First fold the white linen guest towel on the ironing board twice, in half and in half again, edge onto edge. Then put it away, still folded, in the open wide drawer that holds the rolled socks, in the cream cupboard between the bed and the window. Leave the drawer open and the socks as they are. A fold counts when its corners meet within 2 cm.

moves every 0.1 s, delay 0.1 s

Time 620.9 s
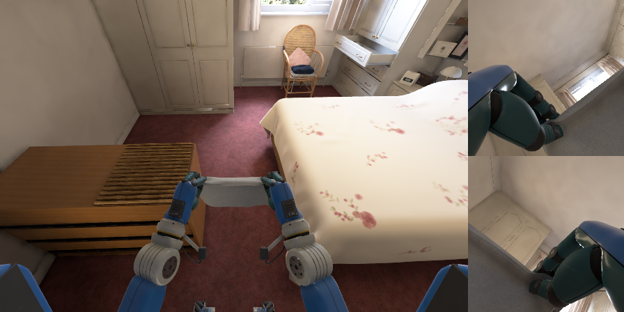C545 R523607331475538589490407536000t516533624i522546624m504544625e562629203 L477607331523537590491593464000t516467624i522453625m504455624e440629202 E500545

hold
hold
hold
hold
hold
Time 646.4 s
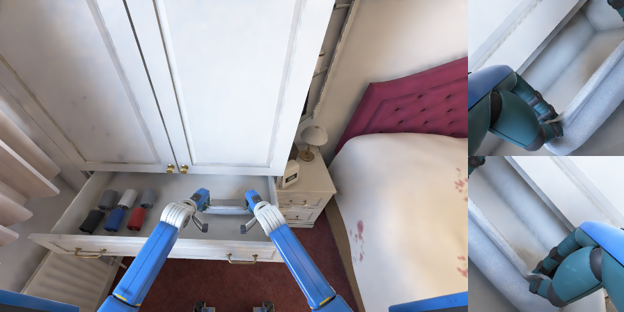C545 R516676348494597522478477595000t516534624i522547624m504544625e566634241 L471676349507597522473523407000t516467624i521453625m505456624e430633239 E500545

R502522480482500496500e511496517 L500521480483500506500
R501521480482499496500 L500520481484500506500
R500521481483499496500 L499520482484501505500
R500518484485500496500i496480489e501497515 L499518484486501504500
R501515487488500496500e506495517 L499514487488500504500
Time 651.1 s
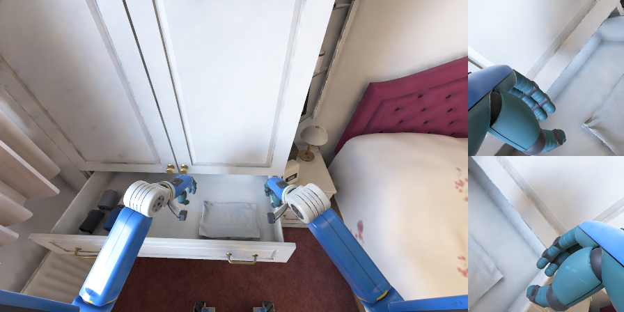C545 R534641337496599515477485596025t515527624i521567625m504567625e590627246 L460641339504599515472516405025t515474624i521433626m504433626e420630240 E500545

hold
hold
hold
hold
L503507504
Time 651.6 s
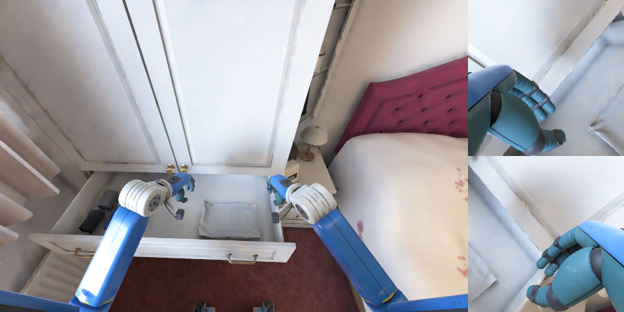C545 R535639338496598517477483596025t515527624i521567625m504567625e590627245 L460639339505599516472517405025t515474624i521433626m504433626e420630240 E500545

L506517509499500500500
L508527513497500501500
L509533516496500501500
L509539518496500501500
L510543518496500501500
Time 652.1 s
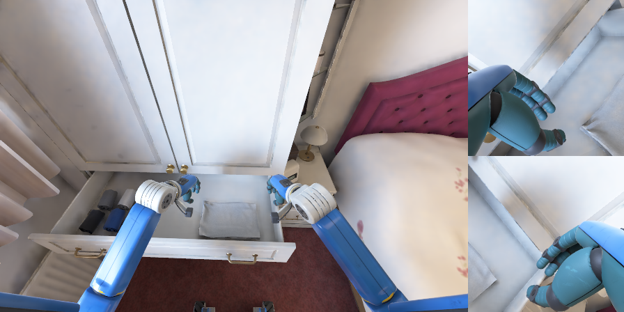C545 R535639338496599517477483596025t515527624i521567625m504567625e590627245 L463654346504599511472512405025t515474624i521433626m504433626e424631245 E500545

L509545517496500502500
L508545515496500502500
L507546514496500501500
L507546513496500501500
L505542510496500501500
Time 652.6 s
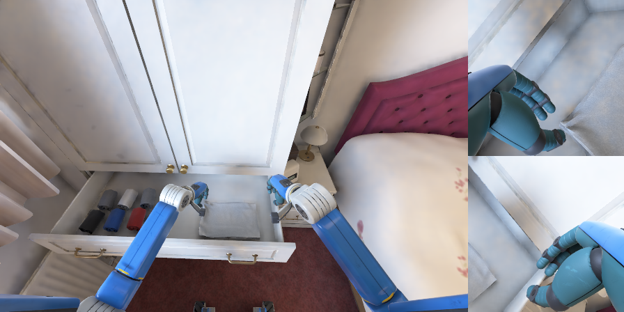C545 R535639338496598517477483596025t515527624i521567625m504567625e590627245 L467678354501600503472503404025t515474624i521433626m504433626e430631253 E500545

L503537507497500501500e505497515
L501531503e498496512
L499524501e497497508
L499516499e500498504
L500509499
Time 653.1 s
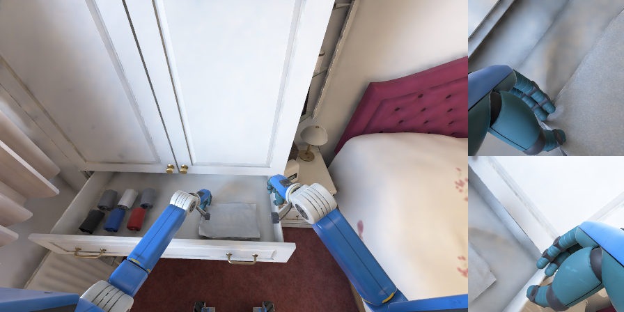C545 R535639337496599517477483596025t515527624i521567625m504567625e590627245 L468693356500600500472500404025t515474624i521433626m504433626e430630257 E500545

L500503499
L500501499
hold
Lt500499500
hold
L500497499
L500491499
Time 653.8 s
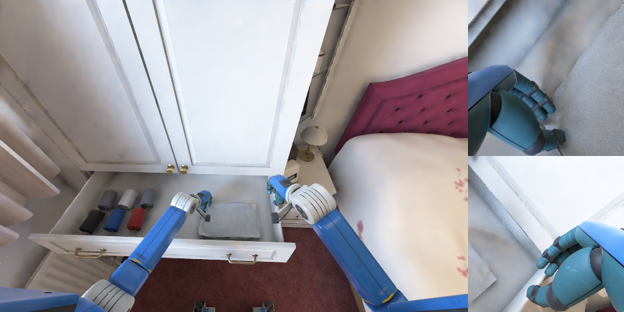C545 R535639338496599517477483596025t515527624i521567625m504567625e590627245 L468694357500600500472500404025t515473624i521433625m504433625e431630258 E500545

L499482499
L499472498
L498464497501500500500
L497457495503500499500
L495452492504500499500
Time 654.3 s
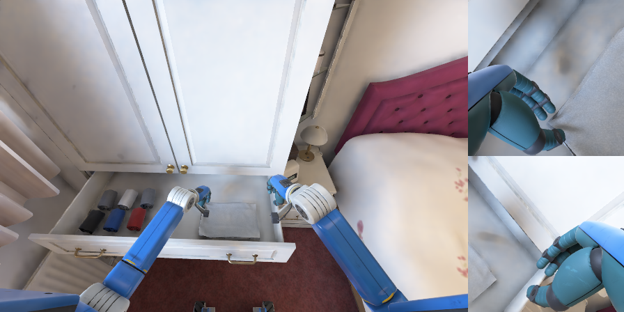C545 R535639337496598517477483596025t515527624i521567625m504567625e590627245 L467680356501600502472502404025t515473624i521433625m504433626e427630255 E500545

L494450488505500499500
L493449485505500499500
L492451482505500498500
L490452480505500498500
L490455478504500498500
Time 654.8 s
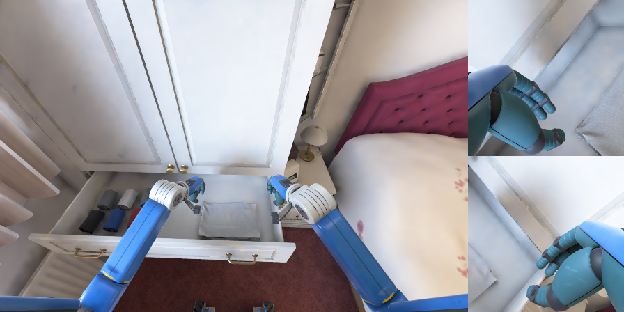C545 R535639337496599517477483596025t515527624i521567625m504567625e590627245 L464655349503599511472512405025t515473624i521433625m504433626e420629247 E500545

L491462479503500499500
L491468481503500499500
L493475484
L495481488502500499500
L497488492
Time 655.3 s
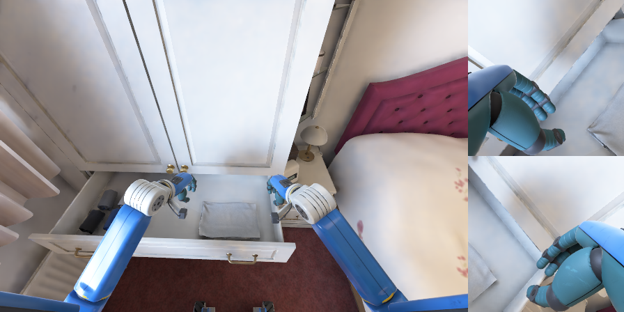C545 R535639338496599517477483596025t515527624i521567625m504567625e590627245 L460640340505599516472517405025t515473624i521433625m504433626e416629242 E500545

hold
hold
hold
hold
L500498499
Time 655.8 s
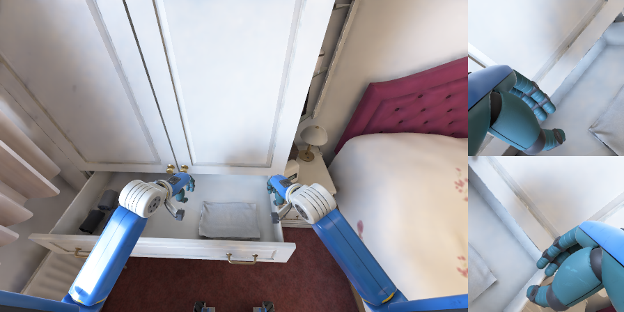C545 R535639338496599517477483596025t515527624i521567625m504567625e590627245 L460639339505598517472517405025t515473624i521433625m504433626e415629241 E500545

hold
hold
hold
hold
hold
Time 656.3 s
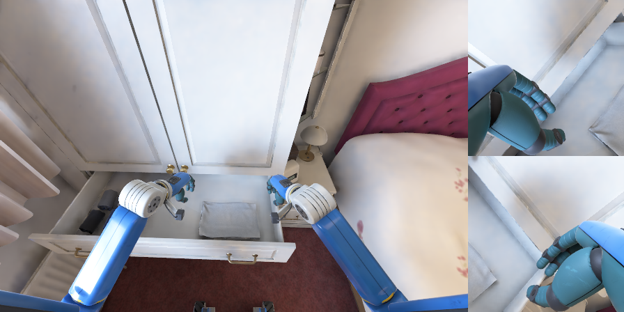C545 R535639338496598517477483596025t515527624i521567625m504567625e590627245 L460639339505598517472517405025t515473624i521433625m504433626e415629241 E500545

done
